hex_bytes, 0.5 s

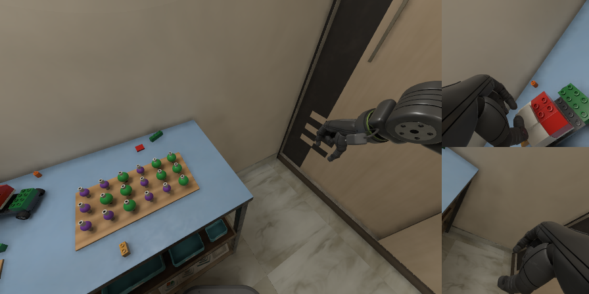R 270 320 300, 1 100 0, -17 1 98, 26, tips 13 13 105, 13 66 105, 5 37 62, -8 33 56, -18 33 50. L -681 402 232, 0 100 0, 20 0 -98, 4, tips 14 -27 91, 15 -52 92, 6 -36 62, -9 -34 56, -18 -33 50. Base. Head 0 46. Camera 525, 0 72 70, 100 0 0

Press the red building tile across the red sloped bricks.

800800800800800800AE48008008008008008008008008008008008008008008008EB78C7457F482C7C7B217E78BE8057E373E7FB800800800800800800800800800800800800800800
